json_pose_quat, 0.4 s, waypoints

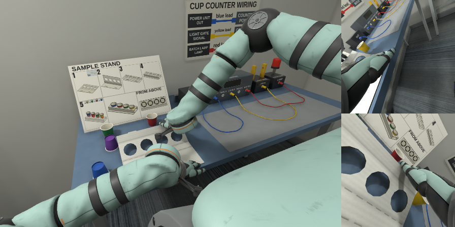R 548 -6 24, 16 -8 -98, 98 -14 17, 25, tips 47 87 63, 22 120 81, 3 129 86. L 330 32 -4, -11 -6 -99, -69 72 4, 24, tips 46 -87 62, 22 -120 81, 4 -129 85. Base. Camera 53 185 444, 80 -31 -51, -38 -93 -4
{"right": {"position": [0.548, -0.006, 0.024], "rotation": [0.081, 0.753, 0.652, 0.034], "gripper": 0.025, "thumb": [0.047, 0.087, 0.063], "index": [0.022, 0.120, 0.081], "middle": [0.003, 0.129, 0.086]}, "left": {"position": [0.330, 0.032, -0.004], "rotation": [0.062, 0.375, -0.925, 0.005], "gripper": 0.024, "thumb": [0.046, -0.087, 0.062], "index": [0.022, -0.120, 0.081], "middle": [0.004, -0.129, 0.085]}, "base": [0.000, 0.000, 0.000]}

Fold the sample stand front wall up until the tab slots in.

{"right": {"position": [0.567, -0.003, 0.054], "rotation": [0.015, 0.735, 0.677, -0.020], "index": [0.022, 0.120, 0.082]}, "left": {"position": [0.329, 0.033, -0.009], "rotation": [0.071, 0.376, -0.924, -0.012], "gripper": 0.010, "thumb": [0.047, -0.088, 0.063], "middle": [0.002, -0.116, 0.097]}}
